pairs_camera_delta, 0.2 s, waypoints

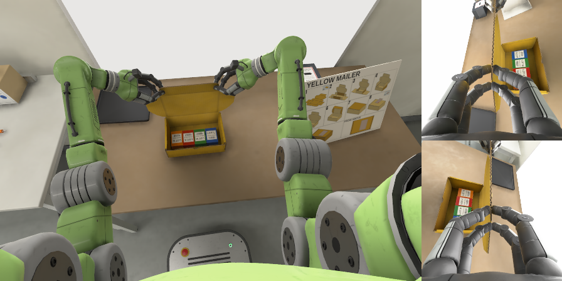R 32 -194 734, -73 19 66, -12 -98 14, 0, tips 18 -7 145, 18 5 144, -18 5 146, -18 -4 146. L -184 -170 721, 67 1 75, 14 98 -14, 0, tips 18 6 146, 18 -6 146, -18 -5 145, -18 4 146. Base. Camera 1535, 0 -50 -87

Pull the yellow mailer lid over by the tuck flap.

R: position x=+2 y=+7 z=-2 rotation rx=+1.4 ry=-0.3 rz=+0.2 thumb thumb_x=+0 thumb_y=+25 thumb_z=-15 index index_x=+3 index_y=-40 index_z=-34 middle middle_x=+0 middle_y=-42 middle_z=-35 ring ring_x=+0 ring_y=+42 ring_z=-34 | L: position x=+0 y=+8 z=-1 rotation rx=+1.1 ry=-0.3 rz=+0.5 thumb thumb_x=-1 thumb_y=-28 thumb_z=-18 index index_x=+2 index_y=+45 index_z=-39 middle middle_x=+0 middle_y=+40 middle_z=-33 ring ring_x=+0 ring_y=-41 ring_z=-34 | base forward=+0 left=+0 turn_left=+0.0
